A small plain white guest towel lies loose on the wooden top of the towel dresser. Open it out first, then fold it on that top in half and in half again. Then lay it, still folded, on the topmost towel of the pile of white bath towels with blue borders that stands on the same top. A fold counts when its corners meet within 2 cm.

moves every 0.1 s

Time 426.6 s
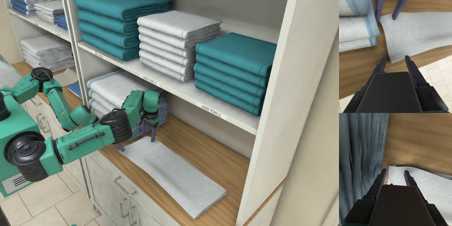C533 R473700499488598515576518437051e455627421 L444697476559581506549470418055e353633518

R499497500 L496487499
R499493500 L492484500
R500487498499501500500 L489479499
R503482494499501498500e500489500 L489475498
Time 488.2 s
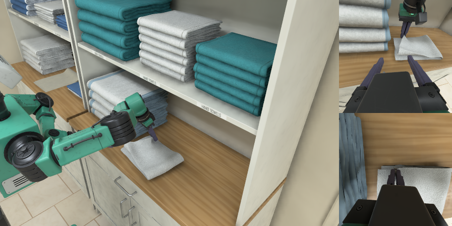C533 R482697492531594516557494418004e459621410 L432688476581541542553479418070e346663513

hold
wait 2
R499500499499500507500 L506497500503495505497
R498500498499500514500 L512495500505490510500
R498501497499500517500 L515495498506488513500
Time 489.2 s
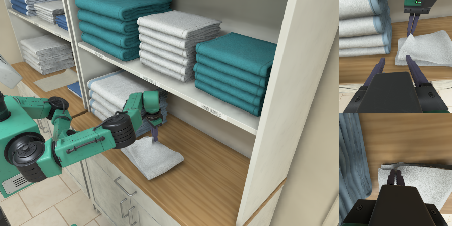C533 R482697491500599513558510419004e459625413 L441686476557552564573505432061e372659501

R497501499500500507500 L518499512506492512497e526471488
L518502514505494511500e516485489
L518504515504496509497
L518507516502497506500
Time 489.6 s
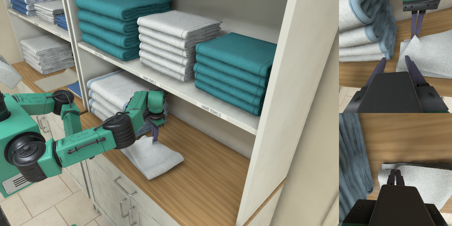C533 R481696491494599513557514419004e459626414 L450687482541554574577522441055e381650496

L517509517501499503497
L515511516499500502500
L514511515499500501497
L514511515498500500500
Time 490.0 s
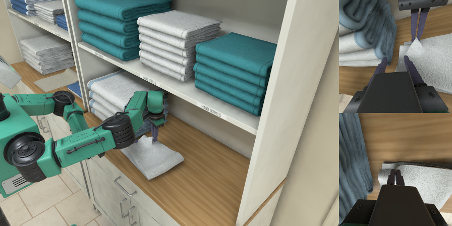C533 R481696490495599513557514419004e459626414 L456690487537555575578526443049e382650494

R499502501 L515512517497501501497
L514513517e500497502
L512513516497501500497e499499502
L511513515
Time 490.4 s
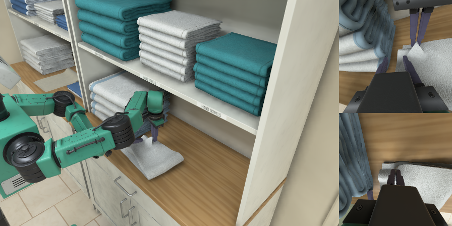C533 R481696490494599513557514419004e459626414 L462694492536556575578526443043e383650493

L509511513497501500497
L506511510
L504511508498501500497
L502511507
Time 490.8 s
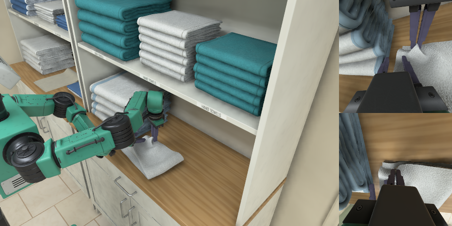C533 R481696490494599513557514419004e459626414 L464696494536557574578526443037e383650492

L501512506498501500497
hold
L498506502499501501497
hold
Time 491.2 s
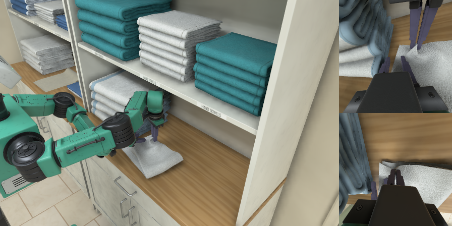C533 R481697491495599513557514419004e459626414 L465698495537557573578524442031e383651493

L498505502500500502497
hold
L498505502500500501497
hold
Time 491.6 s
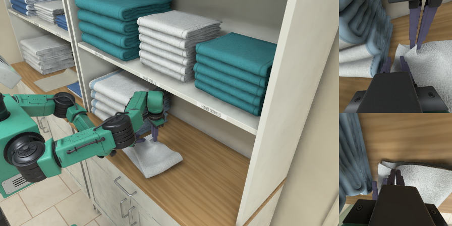C533 R481697491495599513557514419004e459626414 L465698495537557573577524442025e383651493

L497505503499499502497
hold
L497504502500500501497
hold
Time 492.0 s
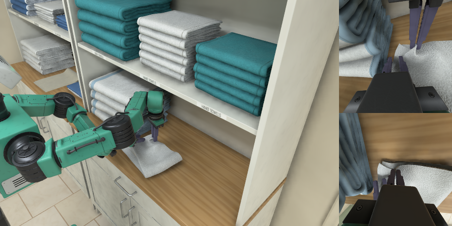C533 R481697490494599513557514419004e459626414 L465698495537558573577524442019e383651493

L497504503500500502497
hold
L497504502500499501497
hold
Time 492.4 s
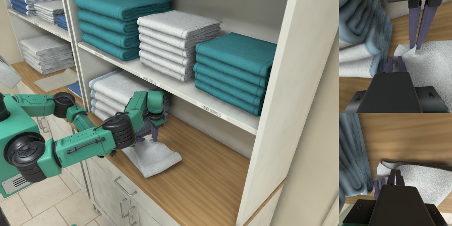C533 R481697491494599513557514419004e459626414 L465698495537557573577524442014e383651493

L497504502500500501497
hold
L497504503500499502497
hold
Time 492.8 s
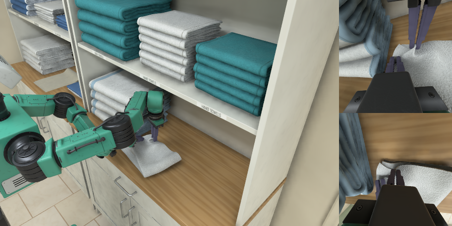C533 R481697491494599513557514419004e459626414 L465698495537557573577525442007e383651493

L497503502500500501497
hold
hold
hold
R499500501
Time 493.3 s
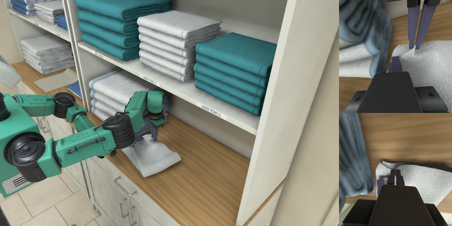C533 R481697491494599513557514419004e459626414 L465698495537557573577525441000e383651493

R497500504
R496500506
R496500506
R496500506
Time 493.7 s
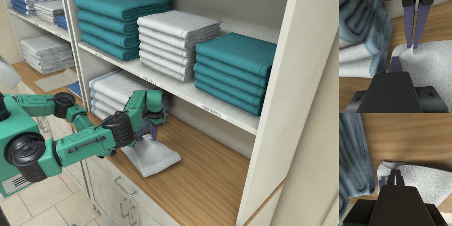C533 R480696492494599513557514419004e458626416 L465698496537557573577525442000e383651493

R495500506
R495500506
R495500506
hold
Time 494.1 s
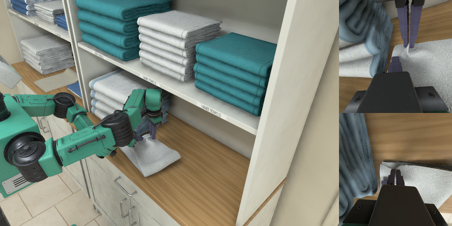C533 R479696495494599512557513419004e457626418 L465698496537557573577525442000e383651493

hold
hold
R497500503
R495500505
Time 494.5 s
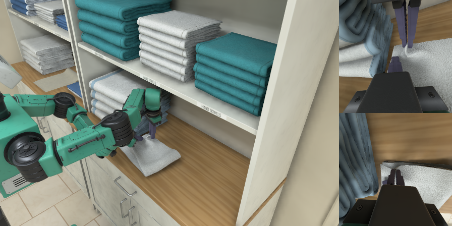C533 R478696496494599513557514419004e457627418 L465698496537557573577525442000e383651493

R495500506
R495500506501500501500
R495500506
R494500505
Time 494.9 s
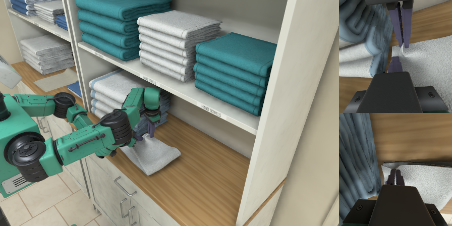C533 R476696498494599513557514419004e456627420 L465698496536557573577525442000e383651493

R494500505
R495500505
hold
R497501502
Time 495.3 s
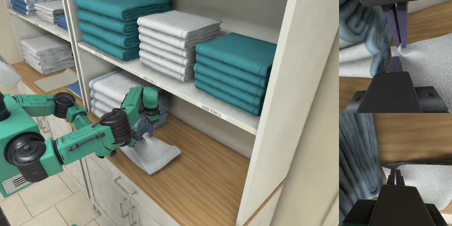C533 R475696499494599513557514419004e455627421 L465698496536557573577525442000e383651493

hold
hold
R499500501501500501500 L497497499
L495491497500500499500
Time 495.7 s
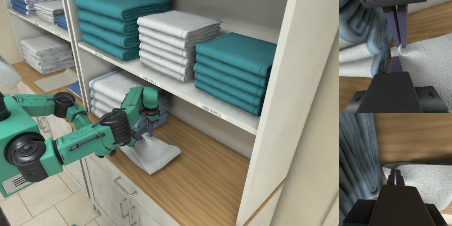C533 R475696499493599514557515419004e455627421 L464697496536557573577525442000e383651493

L492486494501501499500
L489484491502501498500
R498500499 L485484488502501498500e497495506
L482485485501502497500e497494507
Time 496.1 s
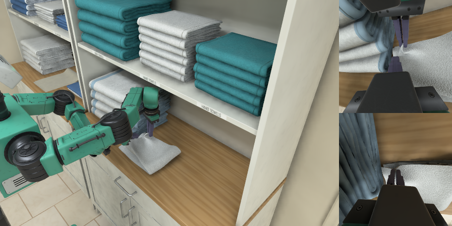C533 R475696499493599514557515419004e455627421 L460691491540555574577524441000e381650495

L480486483500504497500
L478487483499506497508
L478489486498508497500
L479492489497511497515
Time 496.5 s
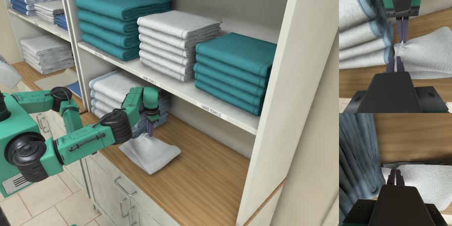C533 R475696499493599514557515419004e455627421 L451686484550554568571519432015e377649501

L481495494496514497500
L483496496495516497510
L483497497495517497500
L484497498495518498509e459490526
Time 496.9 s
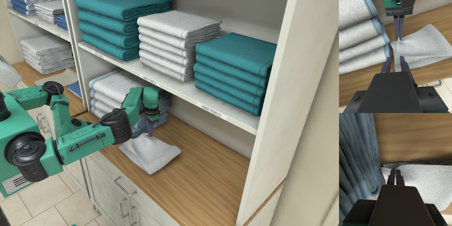C533 R475696499493599514557515419004e455627421 L444685483567556550553511416034e364647512

L485498500495518499500
L487499502495518499509
L489501504496519499500
L490502506497519500508
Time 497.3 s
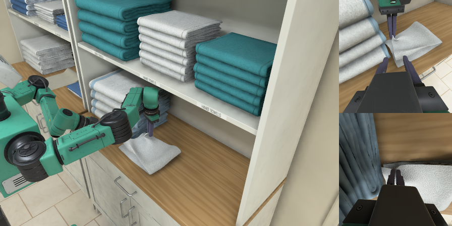C533 R475696499493599514557515419004e455627421 L439685484578557526529505404051e344644520

L491502508497519500500
L491502508497519500509
L491503508497519500500
L491503507497518500500
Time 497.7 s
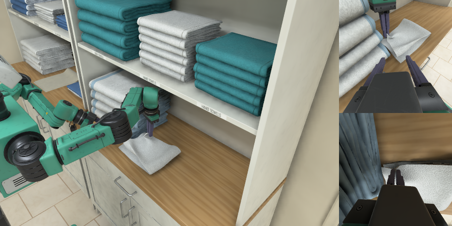C533 R475696499493599514557515419004e455627421 L435686488581558502501501400060e324640520

L495500504498511500500
L498499501
hold
hold
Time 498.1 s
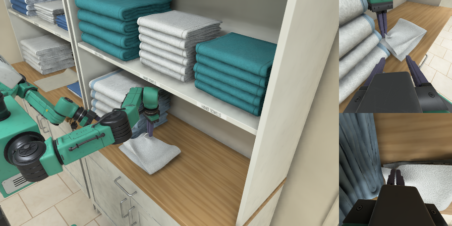C533 R475696499493599514557515419004e455627421 L434686488581558496495500400060e319639520

hold
hold
L500500499
hold
hold
L500499499
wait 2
R499499500501500500510 L500500499
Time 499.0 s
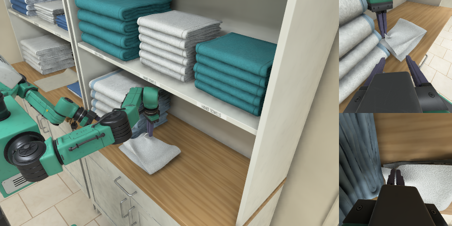C533 R475696499493599514557515419004e455627421 L434686488581558496495500400060e319639520

R499498501502500501522
R499496502
R499494501
R500490500501500498500
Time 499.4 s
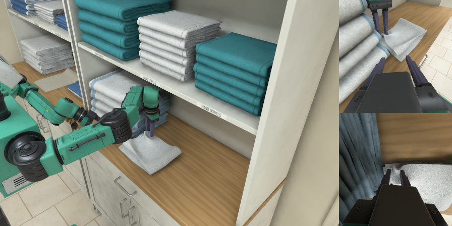C533 R475695500492599515557517419026e455627421 L434686488581558496495500400060e319639520

R501488497502500496506e502488492
R506486489501496492500e505485486
R510487481499490489504
R511489480499487490500
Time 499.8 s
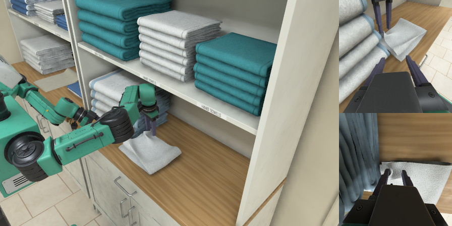C533 R478689496503599516566510425036e457622415 L434686488581558496495500400060e319639520

R510493482500485492504
R509495484501484495500
R509497486501483497504
R508498487501482499500
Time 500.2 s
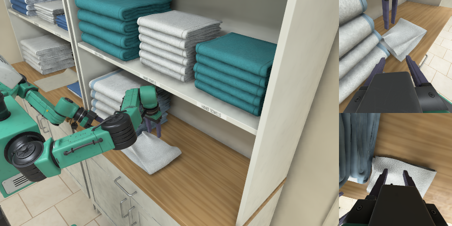C533 R482688489506598519582506443044e461621406 L434686488581558496495500400060e319639520

R508499488501481499504
R508499488501481499500
R508499488501482499504
R508499487501482499500e502500491
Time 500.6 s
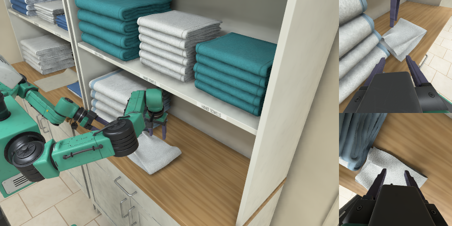C533 R486688485502598521595505468052e462622401 L434686488581558496495500400060e319639520

R508499487501482499504
R508498487501482499500
R507499487501482499504
R507499488502482499500
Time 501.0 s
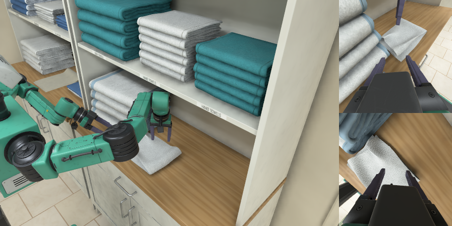C533 R489688479497597523600504495060e463623397 L434686488581558496495500400060e319639520

R507499488502482499500
R507499488502481499500
R506500489502481500504
R505500489502482500500
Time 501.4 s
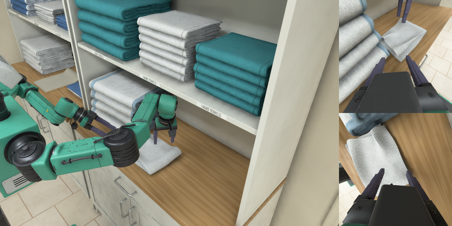C533 R493688475491597524597503523064e464625394 L434686488581558496495500400060e319639520

R505500489502482499500
R505500489502482499500
R505499489502482500504e500499503
R504499489502482500500e500499503
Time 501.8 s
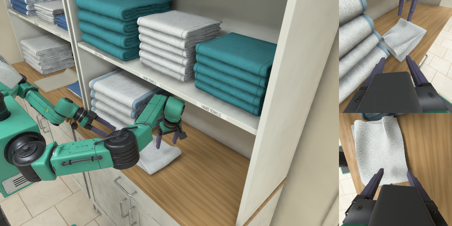C533 R495688470485596524588502548068e464626392 L434686488581558496495500400060e319639520

R504499489502482499500
R505501489502482499500
R505500490502483500500
R502500493501489500500
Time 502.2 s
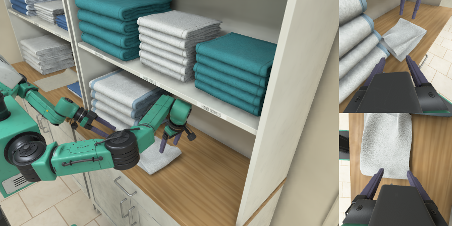C533 R497688466479595522573500568068e464627393 L434686488581558496495500400060e319639520

R500499497501496500503
hold
hold
hold
hold
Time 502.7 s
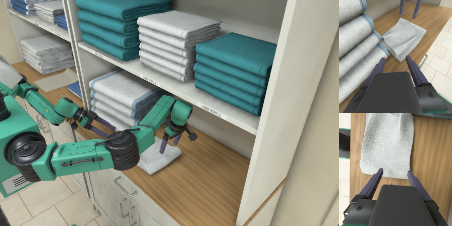C533 R498688466479595523572500570071e464627393 L434686488581558496495500400060e319639520

R499505500
R498512500
R499514500
R500511499
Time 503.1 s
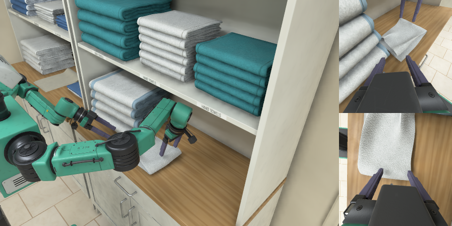C533 R497692466479595522572500570071e465629393 L434686488581558496495500400060e319639520

R500509498
R501509497
R501509497
R501508497500500499497
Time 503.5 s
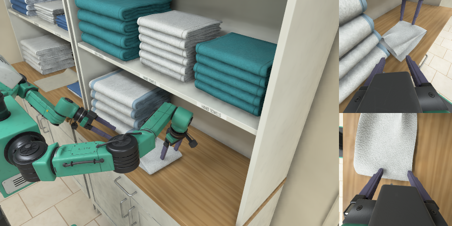C533 R498696465479595522572500569071e465631393 L434686488581558496495500400060e319639520

R502507496500500499509
R503505495
R505503494
R506502492
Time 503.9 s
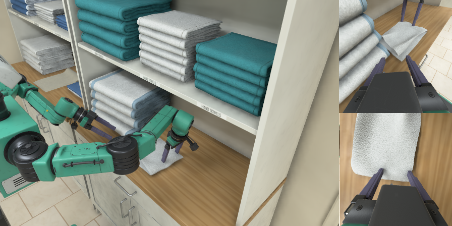C533 R500699464479595523572499569070e465632393 L434686488581558496495500400060e319639520

R507501491
R509501489
R510501488
R510501488
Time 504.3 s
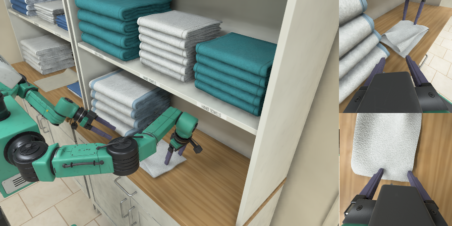C533 R503699460479595523572499569070e465633392 L434686488581558496495500400060e319639520

R510500488
R511500488
R510501488e501497505
R509501489e501498504
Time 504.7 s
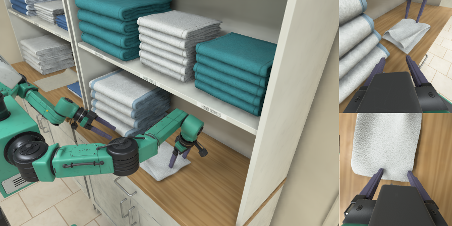C533 R508699456479595523572500569070e465632393 L434686488581558496495500400060e319639520

R506500492
hold
hold
hold
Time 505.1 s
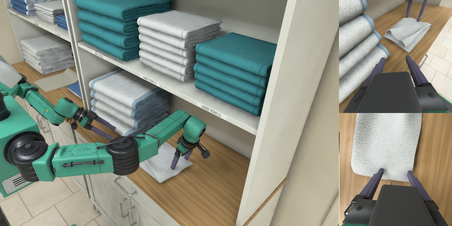C533 R509699454479595523572499569070e465632393 L434686488581558496495500400060e319639520

L503498497506503504500
L507496494512506509500e527479506
L508495492515507511500e533473505
L508496492515506511500e534473502
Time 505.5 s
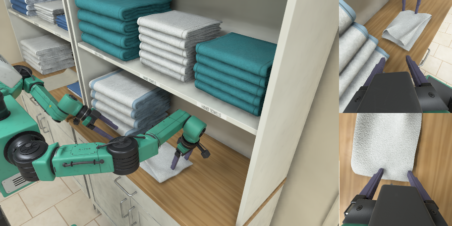C533 R509699454479595522572499569070e465632393 L437685486573568500486515402060e328632521

L507496493514506511500
L507495494514506511500
R500500499 L508494494514506511500
L508495493515506511500
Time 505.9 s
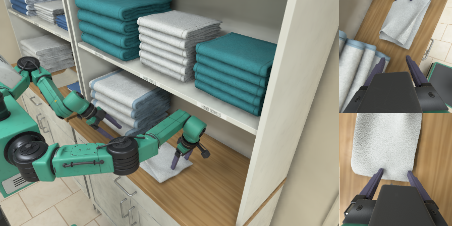C533 R509699454479595522572499569070e465632393 L441683484562578509474531409060e342621520

L508495493514506511500
L508495493514506511500
L511497493512506512500
L515500492510506514500
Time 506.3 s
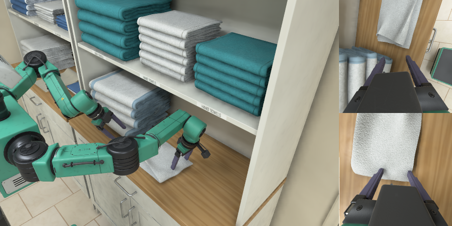C533 R509699454479595522572499569070e465632393 L445682481548585519459542419060e356612513

L520503491507505516500
L523506490506505517500
L524507489505505517500
L524508489504505517497
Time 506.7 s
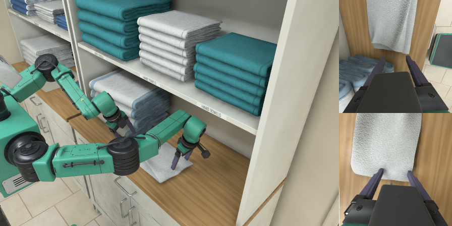C533 R509699454479595522572499569070e465632393 L456685477527593524443535426060e374611501

L522509490502504515497
L519511491501503513500
L514514494499502509500
L509516497498501506500
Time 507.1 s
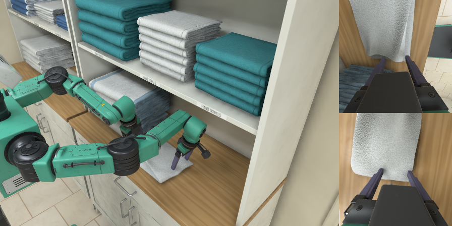C533 R510699454479595523572499569070e465632393 L463691473510597523434523429057e387619487

L505515500498500503500
L502513501498500501500e506508493
L501512501
L500510501499500500500
